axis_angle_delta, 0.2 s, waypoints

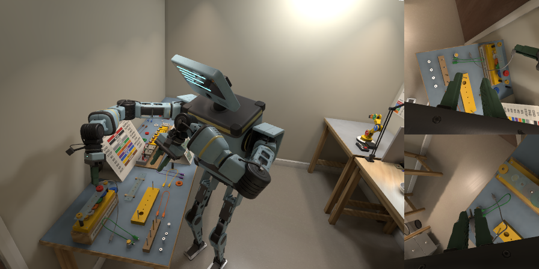R 637 -189 330, 29 39 -87, -7 -90 -43, 11. L 472 14 442, 48 -26 -84, 8 -94 34, 30. Base. Camera 915 578 995, -68 -54 -49, -65 75 8

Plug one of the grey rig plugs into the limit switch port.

right position: 0.4 -0.6 3.8; rotation: 0.84 0.07 -0.53 3.7; gripper: 0.0
left position: 0.0 -0.5 0.4; rotation: -0.23 -0.94 -0.24 2.1
